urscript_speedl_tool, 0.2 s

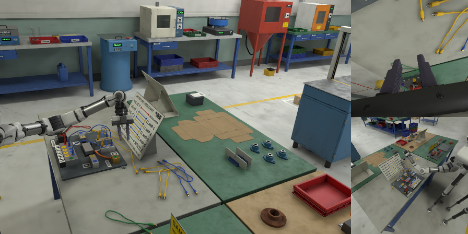R -228 798 1403, 17 87 -47, 94 0 34, 28. Base. Camera 1003, 2 43 90, 100 -5 0

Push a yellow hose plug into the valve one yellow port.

speedl(in_tool([0.000, 0.000, 0.000, 0.00, 0.00, 0.00]), a=5)
rq_move(189)
set_base([0.159, 0.046, 0.00])
